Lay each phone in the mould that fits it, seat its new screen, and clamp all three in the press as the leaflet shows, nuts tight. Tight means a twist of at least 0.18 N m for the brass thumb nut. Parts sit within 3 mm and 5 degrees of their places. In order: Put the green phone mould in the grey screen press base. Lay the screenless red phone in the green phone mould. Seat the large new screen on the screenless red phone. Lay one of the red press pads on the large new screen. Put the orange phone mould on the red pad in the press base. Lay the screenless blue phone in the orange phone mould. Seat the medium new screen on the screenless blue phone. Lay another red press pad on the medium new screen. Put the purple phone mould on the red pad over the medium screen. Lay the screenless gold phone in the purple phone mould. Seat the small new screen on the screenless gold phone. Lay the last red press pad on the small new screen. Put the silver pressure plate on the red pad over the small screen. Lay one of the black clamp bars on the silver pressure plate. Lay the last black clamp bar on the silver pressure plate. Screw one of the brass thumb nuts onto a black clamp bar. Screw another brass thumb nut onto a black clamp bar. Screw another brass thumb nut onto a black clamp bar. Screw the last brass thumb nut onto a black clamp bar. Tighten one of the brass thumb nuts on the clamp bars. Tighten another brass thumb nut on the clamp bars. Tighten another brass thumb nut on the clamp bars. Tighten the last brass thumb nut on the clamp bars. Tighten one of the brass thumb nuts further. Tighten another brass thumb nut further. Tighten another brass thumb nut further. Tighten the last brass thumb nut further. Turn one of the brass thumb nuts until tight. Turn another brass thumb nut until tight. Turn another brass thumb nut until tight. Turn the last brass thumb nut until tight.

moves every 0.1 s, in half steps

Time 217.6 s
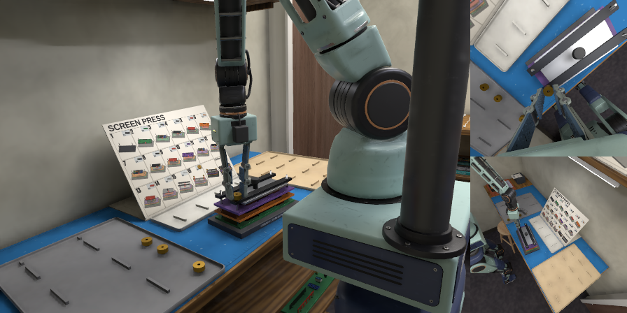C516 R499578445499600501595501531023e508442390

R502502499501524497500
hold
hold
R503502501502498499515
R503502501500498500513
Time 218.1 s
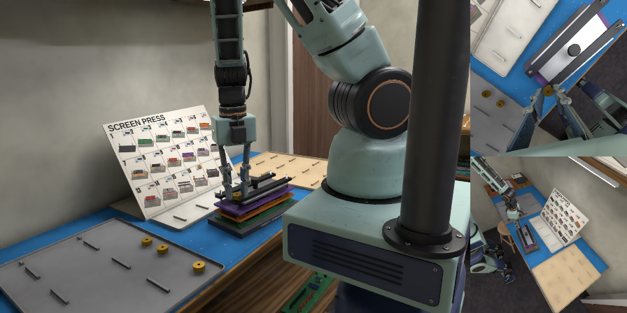C516 R499578445499600502596500527029e506444387

R500500500499500498500
R498500501
hold
hold
hold
R500490500
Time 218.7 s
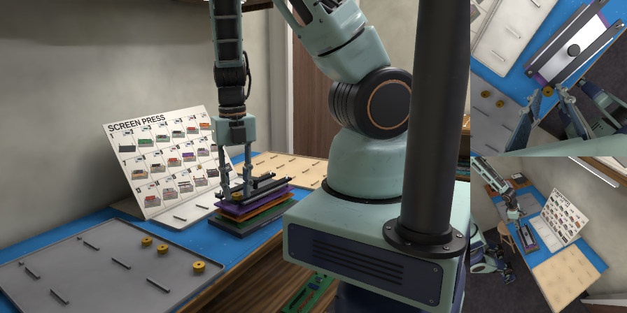C516 R499578445500600502596500527037e505444387

R499480498500494500504e502498481
R490472498500466500500e502498472
R479466495500434500500e520488481
R468464494500410500500e539478494
R455466491500396500500
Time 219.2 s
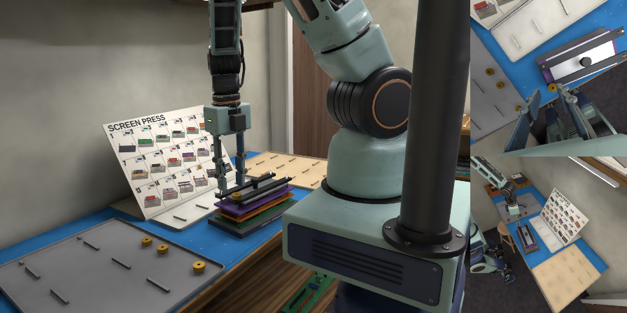C516 R497572445499600502582500557041e510441383

R439476486500392500500e534480514
R425484484500392500500e516490519
R420492484500394500503
R419498482498392501500
R421502481498392501497
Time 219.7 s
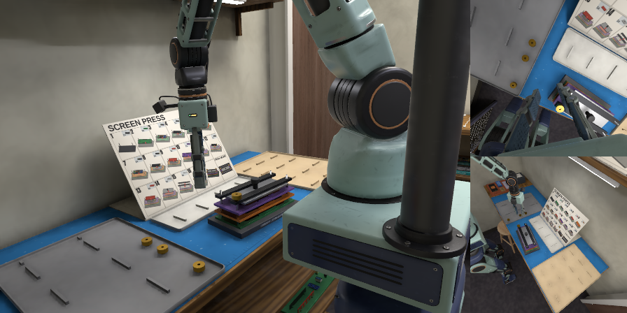C516 R477567442499600500484500599044e513440386

R422504483498392501500
R423508480501392502500
R423512480499392503500
R424518482499394503500
R426526486499392503500
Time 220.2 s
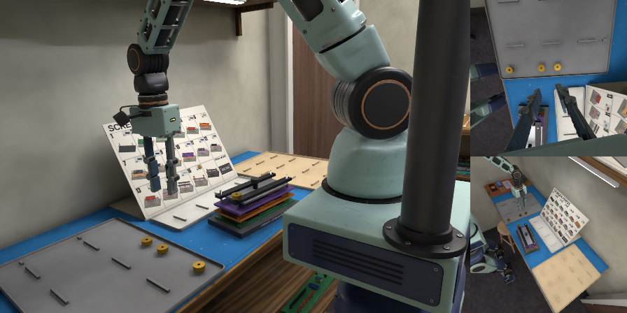C516 R455569439500600498408500538038e505444391

R440544488500392500500
R458560492500392500500
R473568496499392503500
R483566497499394503500
R492562497499404503500
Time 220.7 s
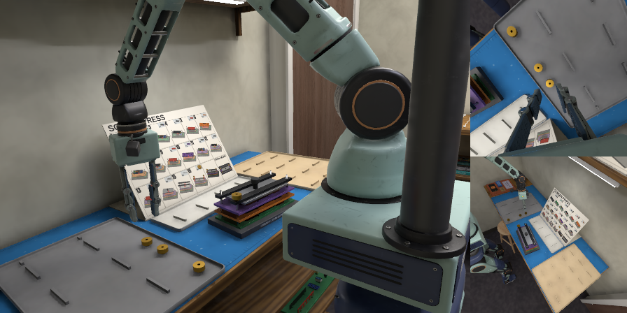C516 R442585437502600499419501442038e496453401

R497556499499420503500
R501538502500454500500
R500522500500484500500
R499512498
R500506500
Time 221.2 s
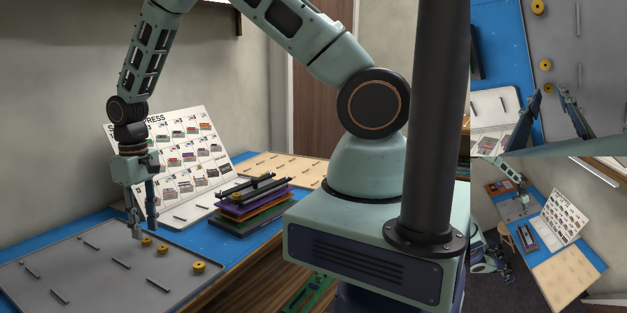C516 R441594436502600499447500415038e493457407

hold
hold
R500500500
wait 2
R500508500
R500514500
R500516500
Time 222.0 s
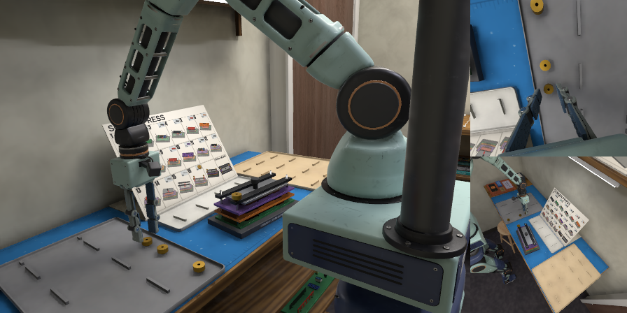C516 R441596436502600499447500415038e492458407

R500516500
R500516500
R498512501
R498506501
R500502500
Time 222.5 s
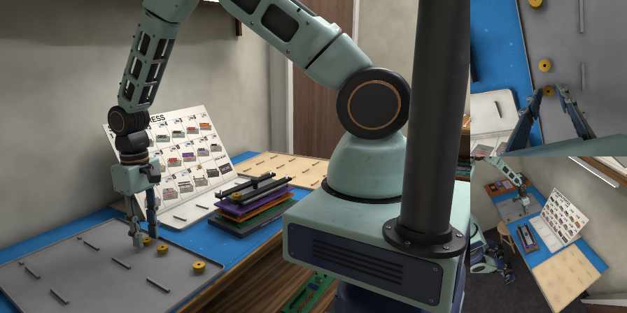C516 R441600436502600499447500415038e490460408

R500500500500500500462
hold
R500500500
hold
hold
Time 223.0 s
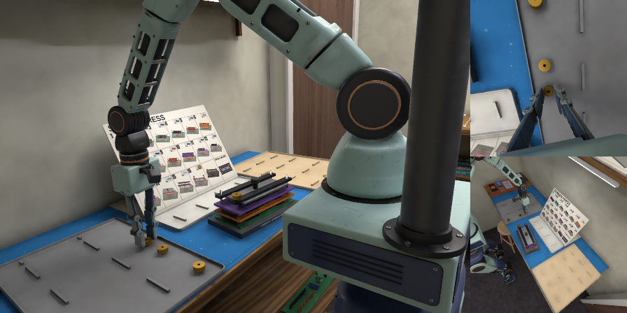C516 R441600436502600499447500415025e490460408

hold
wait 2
R500488500
R501472502500498500500e512484487
R503448501500484500500
R504428498500470500500
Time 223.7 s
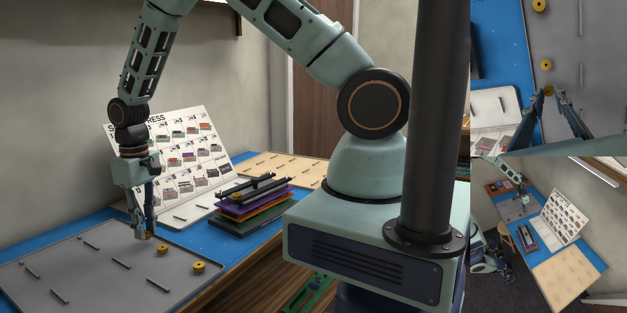C516 R441594436501600499451500413025e493457407

R508408503500460500500
R516402510500454500500
R535408525500450500500
R552422537499450498500
R568444546499450498500
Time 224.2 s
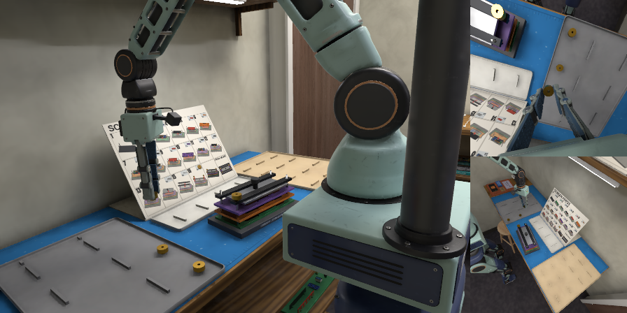C516 R448570440501600500492500400025e510444407

R579466550499452498500
R585486554499452498500
R586498555499450498500
R588504559502450499500
R586502560502452499500
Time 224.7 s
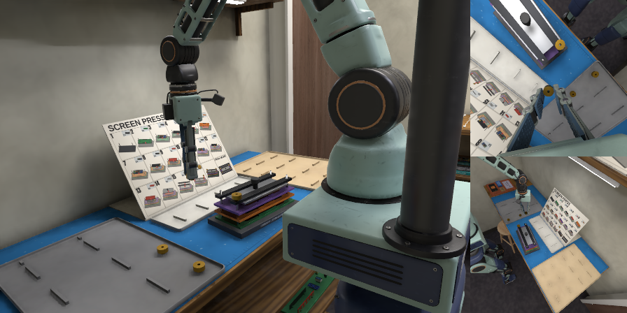C516 R471565454501600500537500407025e525438412

R586500560501450497500
R586500560499450498500
R585502558500452500500
R587500557502450499500
R588498559502450499500
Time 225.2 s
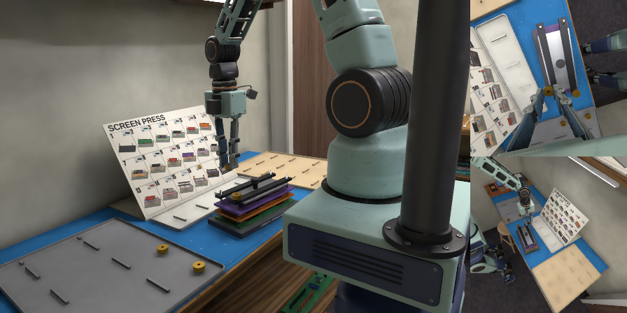C516 R495566469501600501575500434025e535437417

R587496562502450499500
R590498562500450500500
R588506559499450498500
R574524550501456497500
R556538537502462499500
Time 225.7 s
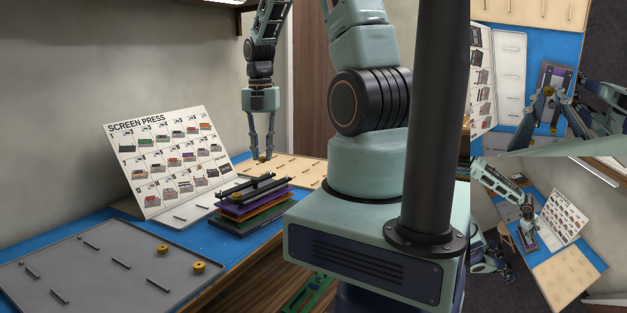C516 R519567484500600501596500473025e543439426

R530536521502478499500
R511526508502492499500
R501514502
R502508499
R502504499
